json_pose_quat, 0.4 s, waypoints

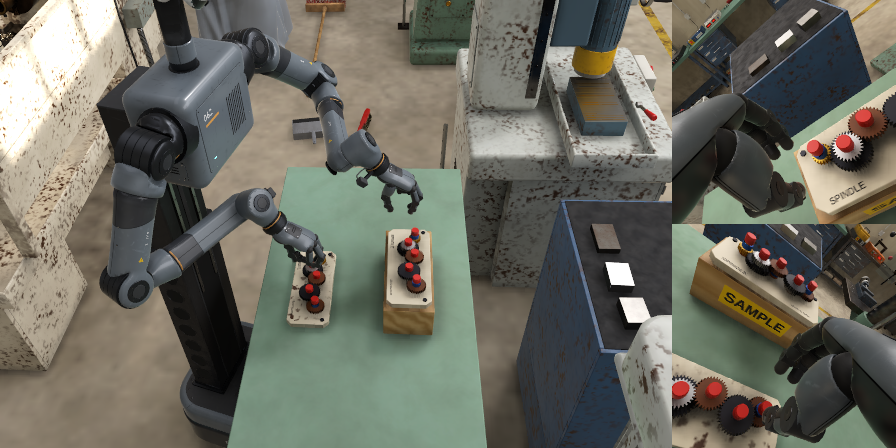R 313 -49 173, 0 0 -100, 100 10 0, 37, tips 17 20 123, 26 73 125, 6 73 124, -13 40 67. L 511 160 223, 0 0 -100, -95 -30 0, 36, tips 17 -20 123, 26 -73 125, 6 -73 124, -13 -41 66. Base. Camera 815 -1018 1358, -28 66 -70, 94 34 -5
{"right": {"position": [0.313, -0.049, 0.173], "rotation": [0.001, -0.672, -0.741, 0.000], "gripper": 0.037, "thumb": [0.017, 0.020, 0.123], "index": [0.026, 0.073, 0.125], "middle": [0.006, 0.073, 0.124], "ring": [-0.013, 0.040, 0.067]}, "left": {"position": [0.511, 0.160, 0.223], "rotation": [0.000, -0.808, 0.590, 0.000], "gripper": 0.036, "thumb": [0.017, -0.020, 0.123], "index": [0.026, -0.073, 0.125], "middle": [0.006, -0.073, 0.124], "ring": [-0.013, -0.041, 0.066]}, "base": [0.000, 0.000, 0.000]}

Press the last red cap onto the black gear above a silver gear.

{"done": true}
